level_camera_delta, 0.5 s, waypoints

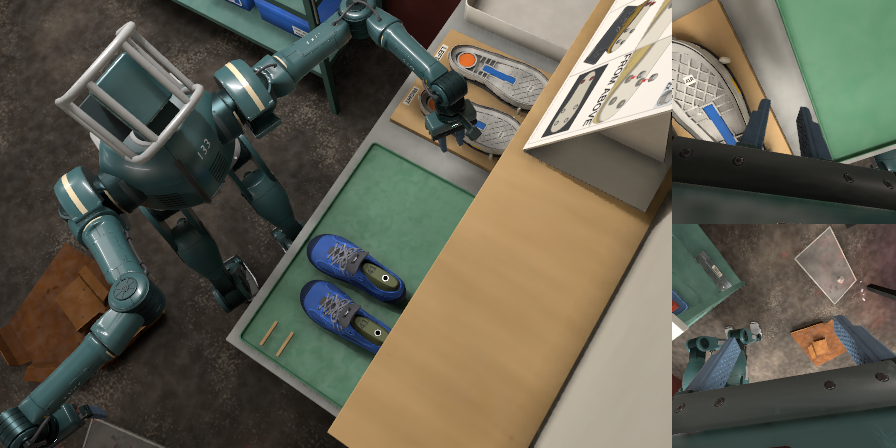R -704 1278 25, 0 100 0, -81 0 -59, 110. L 111 1386 696, 6 99 -13, -93 1 -36, 32. Base. Camera 1515, -12 93 34, 99 12 0

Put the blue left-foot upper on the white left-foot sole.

R500500500 L433486374505583500500 B500500500
